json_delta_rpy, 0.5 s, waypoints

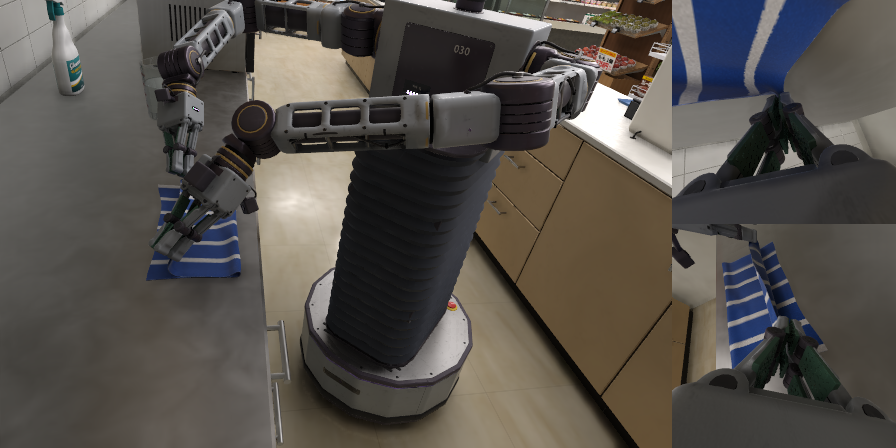R 588 -322 903, 51 54 -67, 26 -84 -47, 2. L 772 -123 908, 74 -10 -66, 13 99 0, 2. Camera 1114 354 1346, -73 -41 -55, -56 82 13

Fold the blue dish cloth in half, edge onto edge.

{"right": {"position": {"x": 1.6, "y": -3.3, "z": -4.6}, "rotation": {"roll": -0.3, "pitch": 0.5, "yaw": -1.0}, "grip": 0.01}, "left": {"position": {"x": 2.6, "y": -2.4, "z": -4.3}, "rotation": {"roll": 0.0, "pitch": -0.3, "yaw": -0.3}, "grip": 0.00}}
